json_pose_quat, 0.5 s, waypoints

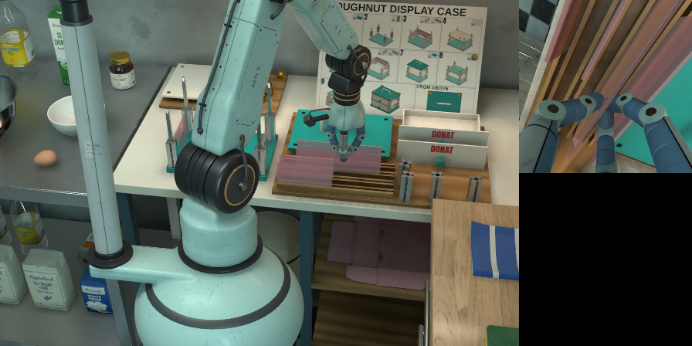R 328 -213 75, 0 0 -100, 100 -2 0, 0, tips 0 -10 146, 5 4 146, -6 4 145. Base. Camera -1046 -285 1088, 77 16 -61, 17 -98 -3
{"arm": {"position": [0.328, -0.213, 0.075], "rotation": [0.001, 0.713, 0.702, -0.001], "gripper": 0.000, "thumb": [0.000, -0.010, 0.146], "index": [0.005, 0.004, 0.146], "middle": [-0.006, 0.004, 0.145]}, "base": [0.000, 0.000, 0.000]}

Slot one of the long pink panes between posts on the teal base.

{"arm": {"position": [0.328, -0.213, 0.088], "gripper": 0.029, "thumb": [0.000, 0.015, 0.130], "index": [-0.024, -0.014, 0.119], "middle": [0.021, -0.013, 0.120]}}
